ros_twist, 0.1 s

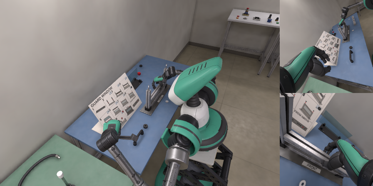R 446 -300 867, 0 -1 -100, 100 0 0, 25, tips 15 27 125, 24 66 125, 7 67 126, -10 43 56, -22 41 51. L 368 353 1073, 14 -22 -97, -51 82 -26, 16, tips 15 -31 124, 24 -62 125, 6 -62 125, -10 -41 66, -22 -39 60. Base. Camera 5 748 1791, 38 -65 -65, -87 -50 -1

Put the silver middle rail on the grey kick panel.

right_twist: {linear: {x: 0.004, y: 0.004, z: -0.004}, angular: {x: 0.00, y: 0.00, z: 0.00}}
right_gripper: {position: 0.010}
right_thumb: {thumb_x: -0.010, thumb_y: -0.089, thumb_z: 0.028}
right_index: {index_x: 0.005, index_y: 0.046, index_z: 0.018}
right_middle: {middle_x: 0.008, middle_y: 0.031, middle_z: 0.010}
right_ring: {ring_x: 0.000, ring_y: 0.000, ring_z: 0.000}
right_little: {little_x: 0.000, little_y: 0.000, little_z: 0.000}
left_twist: {linear: {x: 0.000, y: 0.000, z: 0.000}, angular: {x: 0.00, y: 0.00, z: 0.00}}
left_gripper: {position: 0.016}
left_thumb: {thumb_x: 0.000, thumb_y: 0.000, thumb_z: 0.000}
left_index: {index_x: 0.000, index_y: 0.000, index_z: 0.000}
left_middle: {middle_x: 0.000, middle_y: 0.000, middle_z: 0.000}
left_ring: {ring_x: 0.000, ring_y: 0.000, ring_z: 0.000}
left_little: {little_x: 0.000, little_y: 0.000, little_z: 0.000}
cmd_vel: {linear: {x: 0.000, y: 0.000}, angular: {z: 0.00}}
